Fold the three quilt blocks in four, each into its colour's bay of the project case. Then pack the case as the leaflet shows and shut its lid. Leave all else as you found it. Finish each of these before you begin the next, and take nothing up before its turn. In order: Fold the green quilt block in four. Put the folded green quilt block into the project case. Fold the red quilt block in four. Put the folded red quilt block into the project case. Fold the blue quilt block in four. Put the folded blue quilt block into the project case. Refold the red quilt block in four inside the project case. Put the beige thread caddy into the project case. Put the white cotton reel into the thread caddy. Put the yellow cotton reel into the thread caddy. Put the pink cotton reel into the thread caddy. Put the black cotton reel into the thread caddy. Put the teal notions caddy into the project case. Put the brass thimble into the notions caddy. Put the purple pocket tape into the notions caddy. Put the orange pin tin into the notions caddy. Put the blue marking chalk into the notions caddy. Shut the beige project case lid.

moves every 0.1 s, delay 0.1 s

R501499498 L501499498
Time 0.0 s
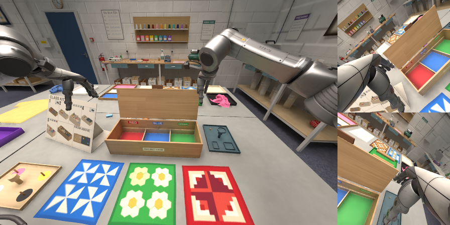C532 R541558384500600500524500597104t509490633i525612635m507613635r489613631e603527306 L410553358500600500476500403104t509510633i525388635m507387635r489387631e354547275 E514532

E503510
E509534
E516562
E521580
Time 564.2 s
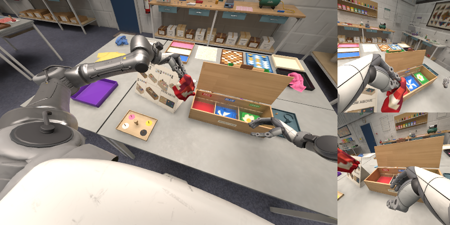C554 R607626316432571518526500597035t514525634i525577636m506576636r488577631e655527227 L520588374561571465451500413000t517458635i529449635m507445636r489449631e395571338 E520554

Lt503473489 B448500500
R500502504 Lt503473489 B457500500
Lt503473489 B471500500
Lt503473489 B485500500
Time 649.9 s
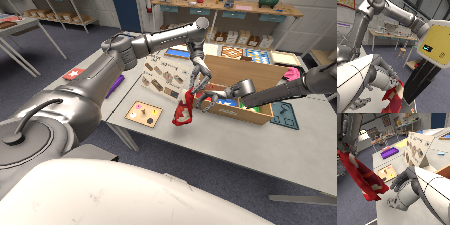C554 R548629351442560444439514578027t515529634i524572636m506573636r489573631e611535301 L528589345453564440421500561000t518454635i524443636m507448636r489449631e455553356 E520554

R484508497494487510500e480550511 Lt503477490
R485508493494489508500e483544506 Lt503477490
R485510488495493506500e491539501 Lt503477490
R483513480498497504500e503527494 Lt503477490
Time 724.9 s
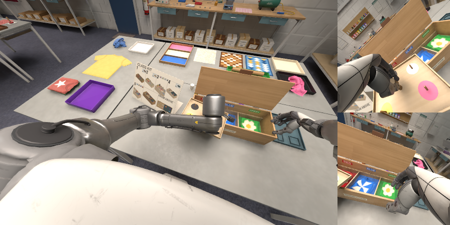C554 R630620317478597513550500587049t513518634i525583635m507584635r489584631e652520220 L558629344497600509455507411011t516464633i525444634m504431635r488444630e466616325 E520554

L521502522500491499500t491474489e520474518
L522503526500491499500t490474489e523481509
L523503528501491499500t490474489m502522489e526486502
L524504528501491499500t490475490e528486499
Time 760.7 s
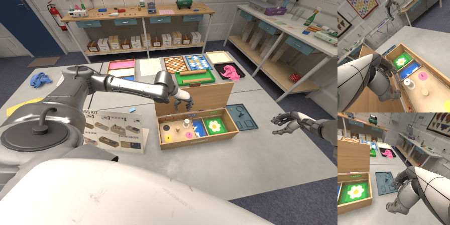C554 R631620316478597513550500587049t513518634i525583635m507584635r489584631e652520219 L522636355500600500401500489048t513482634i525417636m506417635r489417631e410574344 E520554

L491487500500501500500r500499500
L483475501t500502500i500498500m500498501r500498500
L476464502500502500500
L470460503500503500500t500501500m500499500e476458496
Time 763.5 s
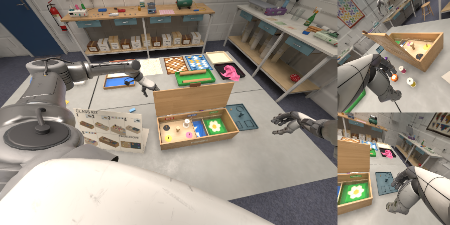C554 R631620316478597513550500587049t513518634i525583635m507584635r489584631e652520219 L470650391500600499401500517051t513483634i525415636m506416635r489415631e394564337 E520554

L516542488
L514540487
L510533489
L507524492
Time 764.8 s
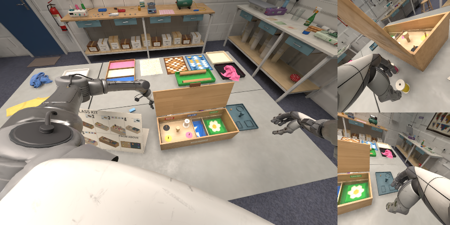C554 R631620316478597513550500587049t513518634i525583635m507584635r489584631e652520219 L478676385500600500401500517051t513483634i525415636m506416635r489415631e402580338 E520554

L501520498
L500519499e512512501
L499516498
L499512499
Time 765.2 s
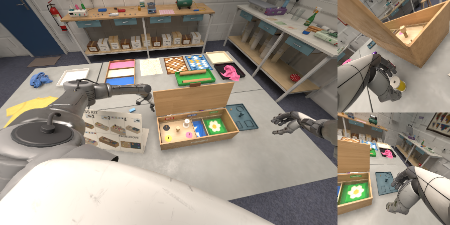C554 R631620316478597513550500587049t513518634i525583635m507584635r489584631e652520219 L479685385500600500401500517051t513483634i525415636m506416635r489415631e406586337 E520554

hold
L499501499
hold
hold
Lt500498500i500502500m500502500r500501500
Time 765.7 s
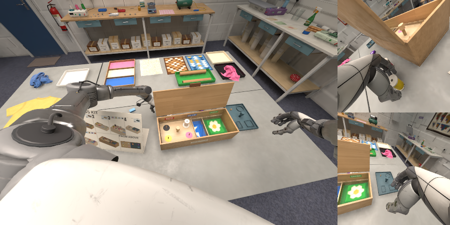C554 R631620316478597513550500587049t513518634i525583635m507584635r489584631e652520219 L478687384500600500401500517051t513483634i525415636m506416635r489415631e407588337 E520554

Lt501494500i500506500m500505500r500505500
Lt501491500i500509500m500508500r500508500
Lt502490500i500510500m500510500r500510500
Lt502490500i500506500m500510500r500511500
Lt501497500i500506500m500505500r500504500
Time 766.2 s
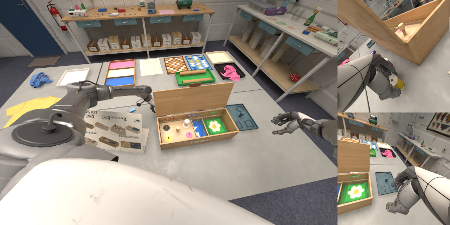C554 R631620316478597513550500587049t513518634i525583635m507584635r489584631e652520219 L478687384500600500401500517034t514474634i525425636m506424635r489423631e407588337 E520554

Li499502499m500501499r500504500
Lt500493498i499504499m500502499r500503500
Lt501486496i499505498m500503498
Lt501490497i500504499m500503499
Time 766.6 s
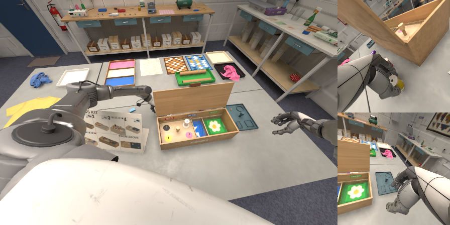C554 R631620316478597513550500587049t513518634i525583635m507584635r489584631e652520219 L478687385500600500401500517030t515473634i525428635m506426635r489430631e407588337 E520554

Lt500491498i499506499m500505499r500502500
Lt500492499
Lt500491499
Lt500490498
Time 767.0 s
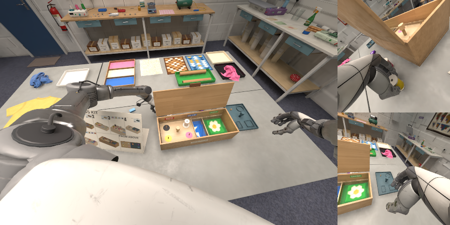C554 R631620316478597513550500587049t513518634i525583635m507584635r489584631e652520219 L478687384500600500401500517029t515472634i525428635m506426636r489433631e407588337 E520554

Lt500489498i500505499
Lt500490498
Lt500490498
Lt500490498
Lt500490498
Lt500490498
Lt500490498
Lt500490498
Lt500490498
L500497499t500490498
L499487499t500490498
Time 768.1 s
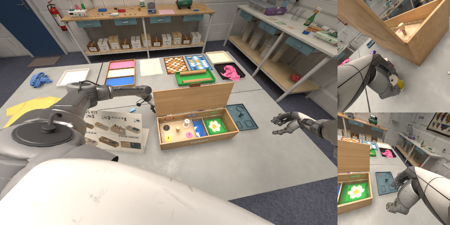C554 R631620316478597513550500587049t513518634i525583635m507584635r489584631e652520219 L478687384500600500401500517029t515472634i525428636m506426636r489433631e407588337 E520554

L498475500t500490498
L497464501t500490497
L495458502t500490497e488473505
L492456506t500489497i499506498m500505498
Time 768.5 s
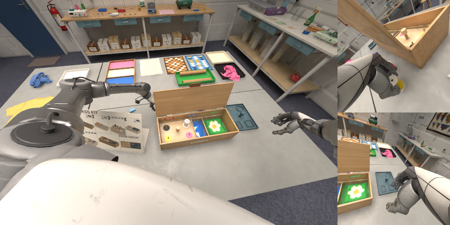C554 R631620316478597513550500587049t513518634i525583635m507584635r489584631e652520219 L478678385500600500401500517029t515472634i525428636m506426636r489433631e403582337 E520554

L489456509t500487497i499507498
L486456511t500486497m500506498
L484458511t500486496
L483457510t500486496
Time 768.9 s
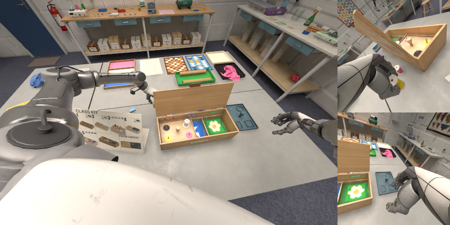C554 R631620316478597513550500587049t513518634i525583635m507584635r489584631e652520219 L474659389500600500401500517028t515472634i525429635m506426635r489433631e396571338 E520554

L483457509t500486497e492476500
L483457508t500486497e492475499
L485456507t500486497e493477499
L489456504t500486497e494480498
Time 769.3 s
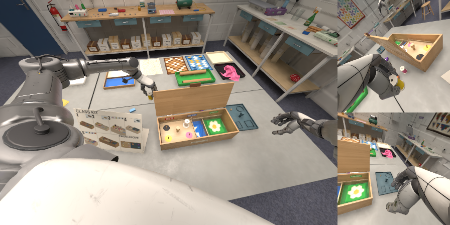C554 R631620316478597513550500587049t513518634i525583635m507584635r489584631e652520219 L466641393500600500401500517028t515472634i525428635m506426635r489433631e391560336 E520554

L494455500499499500500t500486497e494480497
L499452493500497500500t500486496e490475494
L501450486500496500500t500486496e488473491
L502449479499496500500t500488497m500505498e487473488
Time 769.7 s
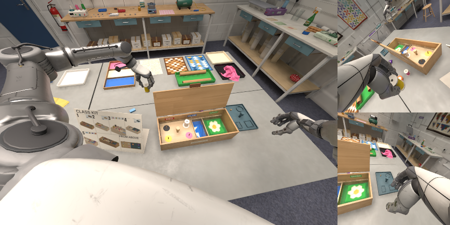C554 R631620316478597513550500587049t513518634i525583635m507584635r489584631e653520219 L464622393500600500401500515028t515472634i525428635m506426635r489433631e387550334 E520554

L503453474499496500500t500486497m500506498e486473485
L504466472499496500500t500486497
L506478472499496499500t500486497
L514490471499495499500t500486496
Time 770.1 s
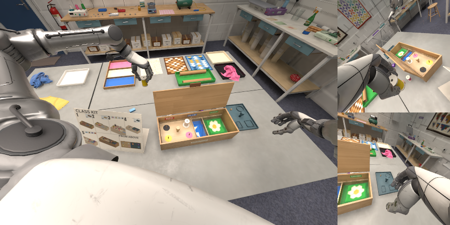C554 R631620316478597513550500587049t513518634i525583635m507584635r489584631e652520219 L465603384500600500400500509028t515472634i525428635m506426635r489433631e380537327 E520554

L522499469500495500500t500486496
L531504467500496500500t499486496
L539506465500496499500t499487497
L541509465500496499500t499487497
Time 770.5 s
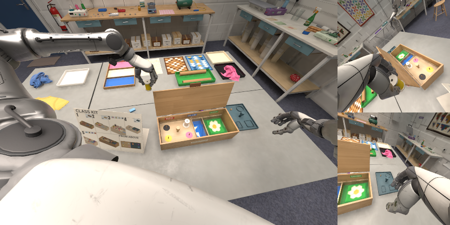C554 R631620316478597513550500587049t513518634i525583635m507584635r489584631e653520219 L474601371500600500400500501028t515472634i525428635m506426635r489433631e378535325 E520554

L539510467500496499500t499486497
L531513471500495500500t499486497e514514515
L524517474500494499500t499486497
L519526478500493499500t499486497
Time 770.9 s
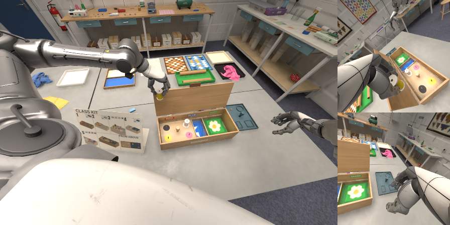C554 R631620316478597513550500587049t513518634i525583635m507584635r489584631e652520219 L490606357499600500400499495028t515472634i525428635m506426635r489433631e383540331 E520554

L517536480500493499500t499486497
L515544482500492499500t499486497
L513550483500492499500t499486496
L511551484501492500500t499486496
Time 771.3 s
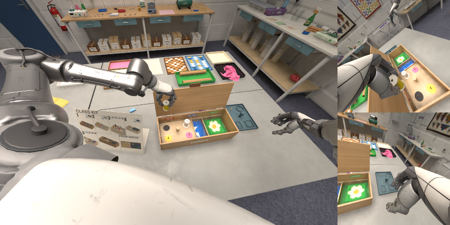C554 R631620316478597513550500587049t513518634i525583635m507584635r489584631e652520219 L498621349500600499401500484028t515472634i525429635m506426635r489433631e387556334 E520554

L508550485501492500500t499486496
L505543485501491500500t499487497
L502536484501491500500t499487497
L499527482501488500500t499487497
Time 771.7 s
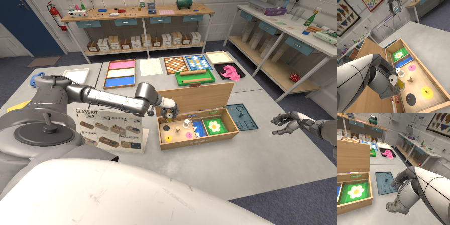C554 R631620316478597513550500587049t513518634i525583635m507584635r489584631e652520219 L503641343500600499404500472028t515472634i525428635m506426635r489433631e391578330 E520554

L497520481500485500500t499489497i499506499
L497514479500484500500t499487497
L496512479501484501500t499486497
L496512481501484501500t499486497i499507498
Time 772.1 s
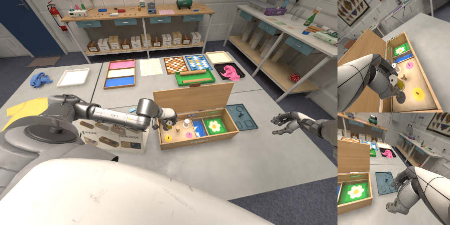C554 R631620316478597513550500587049t513518634i525583635m507584635r489584631e652520219 L503650335501600499412500453028t515472634i525429636m506426635r489433631e391595322 E520554

L497514483500484500500t499486497e507530479
L497517487500483500500t499486496
L497521492500484501500t499486496
L498524496500488501500t499486496
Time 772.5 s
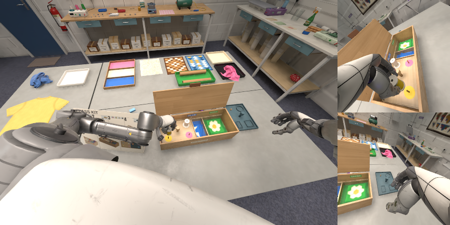C554 R631620317478597513550500587049t513518634i525583635m507584635r489584631e652520220 L502656328501600499426500433028t515472634i525429635m506426635r489433631e393608312 E520554

L498524500501491501500t499487497
L499515501t498489497i499505499
L498506500t498490498m500505498
Lt498491498i500504499
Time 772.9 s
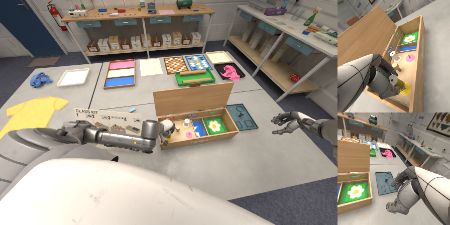C554 R631620317478597513550500587049t513518634i525583635m507584635r489584631e652520220 L501665328500600500436500423028t515472634i525429635m506426635r489433631e396616305 E520554

L499499499t498491498
L499499499t498490498
L499501499t498490498i499504499
L499504499t498490498
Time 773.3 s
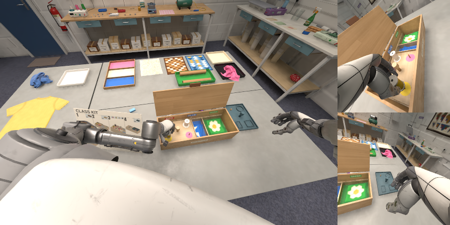C554 R631620317478597513550500587049t513518634i525583635m507584635r489584631e652520220 L501665328500600500436500423029t515472634i526429635m506426635r489433631e396616304 E520554

L499506499t498490498
L499508499t498490498
L499508499t498490498
L499508500t498490498
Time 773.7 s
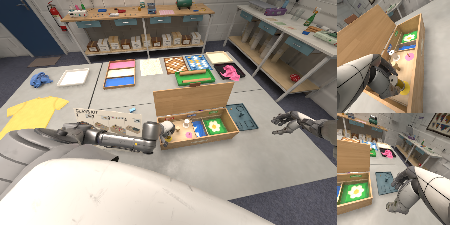C554 R631620317478597513550500587049t513518634i525583635m507584635r489584631e652520220 L501668328500600500436500423029t515472634i525429635m506427635r489433631e396617303 E520554

L499508500t498490498e500500500
L499508500t498490498
L499508499t498490498
L499508499t498490497
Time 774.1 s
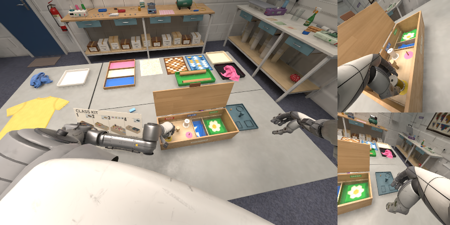C554 R631620317478597513550500587049t513518634i525583635m507584635r489584631e652520220 L501671328500600500436500423029t515472634i525429635m506427635r489433631e396617303 E520554

L499506499t498490497
L499504499t498490498
L499503499t498490498
Lt498490498
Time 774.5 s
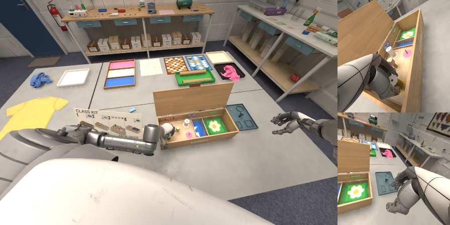C554 R631620317478597513550500587049t513518634i525583635m507584635r489584631e652520220 L501674328500600500436500423029t515472634i525429635m506427635r489433631e397618301 E520554

Lt498490498
L499500499t498488497
Lt498491498m500504499
Lt499497500i500501500m500501500
Lt500501500i500499500m500499500
Lr500499500
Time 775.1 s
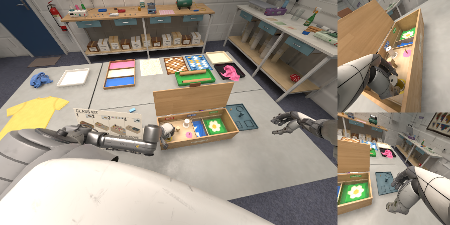C554 R631620317478597513550500587049t513518634i525583635m507584635r489584631e652520220 L501675328500600500436500423029t515473634i525429635m506426635r489433631e397618301 E520554

Lt500501500i500499500m500499500r500498500
Lt500501500i500499500m500499500r500498500
Lt500503500i500497500m500497500r500496500
Lt499506500i500492500m500493500r500491500
Lm500494500r500488500
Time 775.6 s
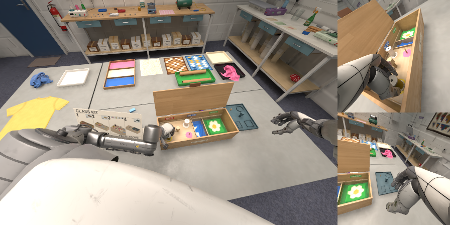C554 R631620317478597513550500587049t513518634i525583635m507584635r489584631e652520220 L501675328500600500436500423034t514475634i525426636m506424635r489430631e397618301 E520554

Lm500497500
Lt500501500
hold
hold
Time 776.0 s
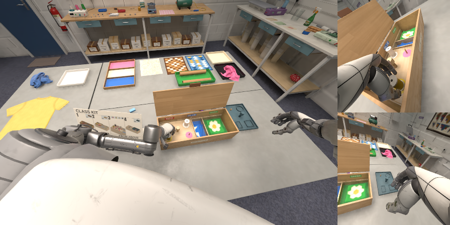C554 R631620317478597513550500587049t513518634i525583635m507584635r489584631e652520220 L501675328500600500436500423045t514480634i525419636m506418635r489419631e397619301 E520554

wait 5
L499488499
L499477499
L499473500e499492512
L499475500e500492513
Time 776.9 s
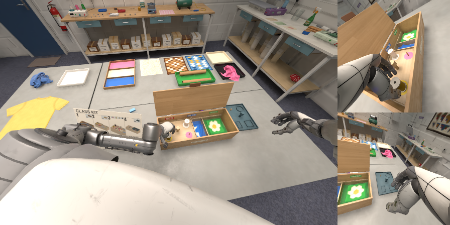C554 R631620317478597513550500587049t513518634i525583635m507584635r489584631e652520220 L501669327500600500436500423045t514480634i525419636m506418635r489419631e396618302 E520554

L499484499
hold
hold
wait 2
L500497502500504500500t500501500i499499500m500499500r500499500
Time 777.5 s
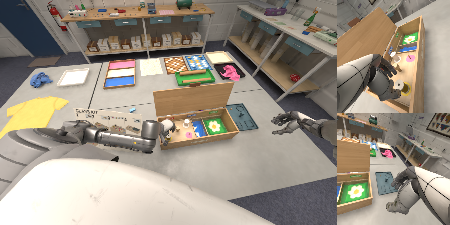C554 R631620317478597513550500587049t513518634i525583635m507584635r489584631e652520220 L501663327500600500436500423045t514480634i525419636m506418635r489419631e396615305 E520554

L501493505500508500500t499504500i499495500m500496500r500495500
L501488508500512500500
L501485510500515499500i500497500
L501482512500516499500
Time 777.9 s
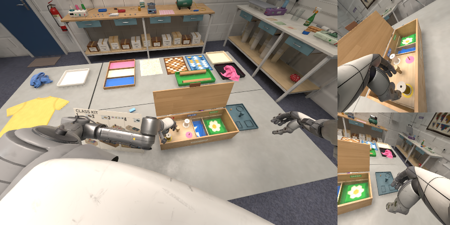C554 R631620317478597513550500587049t513518634i525583635m507584635r489584631e652520220 L502661330500600500428500431052t513483634i524415636m506415635r489415631e395611310 E520554

L501480513499516500500
L501478514499516500500
L500476514500517499500
L499474515500516499500
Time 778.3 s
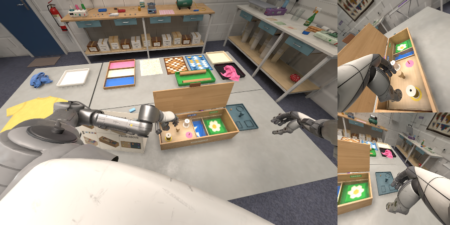C554 R631620317478597513550500587049t513518634i525583635m507584635r489584631e652520220 L503653335500600500414500450053t513484634i525415636m506414635r489414631e393598321 E520554

L498472515500514500500e497455525
L497466516499512500500
L495459518499510500500
L492453520500509500500
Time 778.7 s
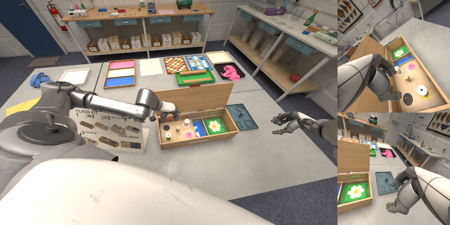C554 R631620316478597513550500587049t513518634i525583635m507584635r489584631e652520219 L503641342500600500405500470053t513484634i525415636m506414635r489414631e391579331 E520554

L489450521500509500500
L487450521499509499500
L485454522499509500500
L484462524500509500500
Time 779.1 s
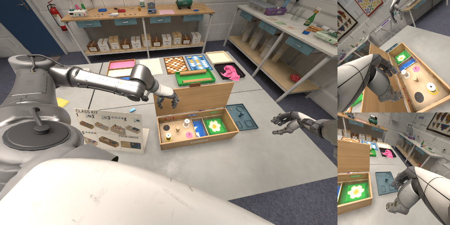C554 R631620316478597513550500587049t513518634i525583635m507584635r489584631e652520219 L499621351500600500401500483053t513484634i525415636m506414635r489414631e387555334 E520554

L483472524500509500500
L478483525499507499500
L472491526499506498500
L463495528500504498500
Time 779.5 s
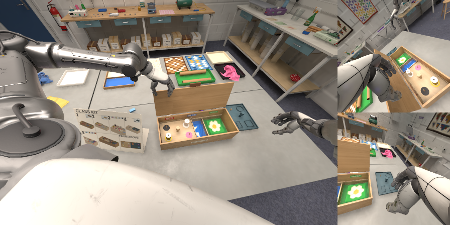C554 R631620316478597513550500587049t513518634i525583635m507584635r489584631e652520219 L491608361501600500400501496053t513484634i525415636m506414635r489414631e384541332 E520554

L455497529500504498500
L452497529500504497500
L455498529500503497500
L464499527500503498500e498501498
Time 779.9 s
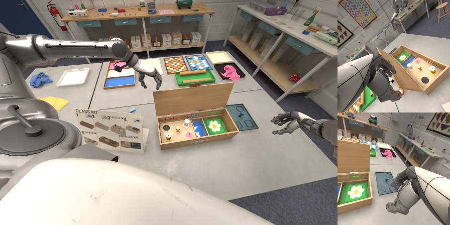C554 R631620316478597513550500587049t513518634i525583635m507584635r489584631e652520219 L474607374506600500400506502053t513484634i525415636m506414635r489414631e379537326 E520554

L474501525499504498500
L486508523499504497500
L495519520499503496500
L498533519498503496500
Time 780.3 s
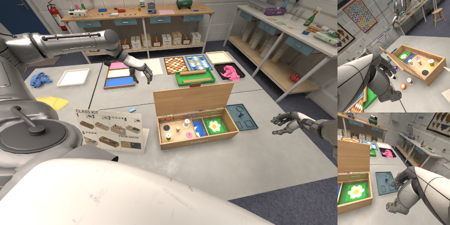C554 R631620316478597513550500587049t513518634i525583635m507584635r489584631e653520219 L463608385511599498401511507053t513484634i525415636m506414635r489414631e379540326 E520554

L498545517498503496500
L498552514498503496500e519538515
L499553510499503495500e519537512
L502548504499502496500e519535511
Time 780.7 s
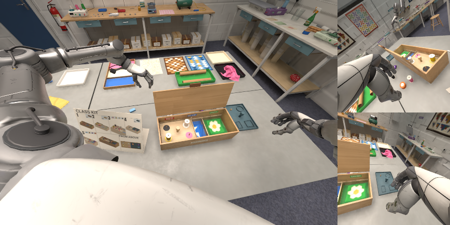C554 R631620316478597513550500587049t513518634i525583635m507584635r489584631e652520219 L462626393517598494402518511053t513484634i525415636m506414635r489414631e385554332 E520554

L506543500499502496500e519533509
L512540497499502497500
L518538496499501497500
L524538496499501497500
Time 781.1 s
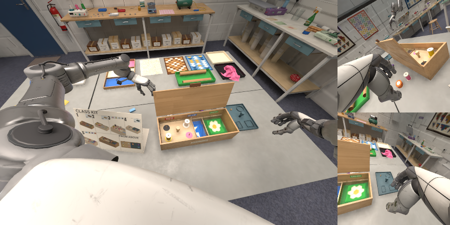C554 R631620316478597513550500587049t513518634i525583635m507584635r489584631e652520219 L465646394524597491404525514053t513484634i525415636m506414635r489414631e393568335 E520554

L528537495499502496500
L526530494499501497500e526525506
L520522494499501498500e521516504
L511511496
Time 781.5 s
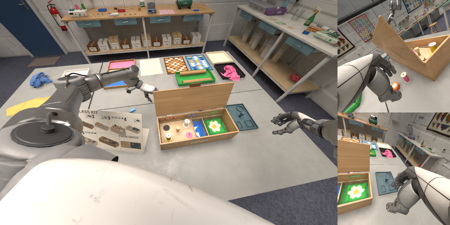C554 R631620316478597513550500587049t513518634i525583635m507584635r489584631e652520219 L476661392528595488406530516053t513484634i525415636m506414635r489414631e403581338 E520554

hold
hold
hold
L505502497
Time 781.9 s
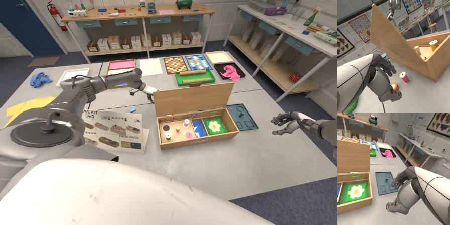C554 R631620316478597513550500587049t513518634i525583635m507584635r489584631e652520219 L479665391529595487406531516053t513484634i525415636m506414635r489414631e406583338 E520554

L512506495
L518510492
L521512491
L522513490
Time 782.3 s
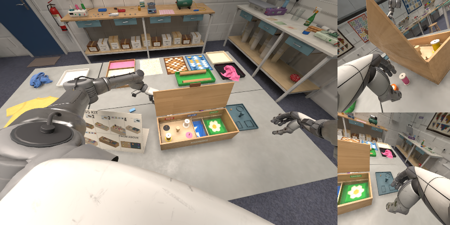C554 R631620316478597513550500587049t513518634i525583635m507584635r489584631e652520219 L484667390529595487406531516053t513484634i525415636m506414635r489414631e408585338 E520554

L523514490e516508503
L523513491
L523512491
L518510493
